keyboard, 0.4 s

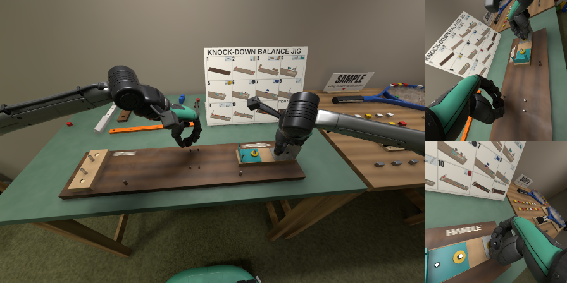R 217 360 324, 0 100 1, 63 0 78, 22, tips 15 29 124, 23 65 125, 6 67 125, -11 42 56, -22 42 51. L -70 327 321, -1 100 0, -71 -1 -71, 23, tips 16 -27 125, 24 -64 125, 7 -66 126, -10 -41 61, -21 -40 56. Base. Head -5 38. Camera 434, 1 72 70, 100 -1 0

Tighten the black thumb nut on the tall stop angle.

R> z11 thumb -1 -15 2 index 0 8 1 middle 0 10 2 ring 0 -1 1 little -1 0 1 L> x15
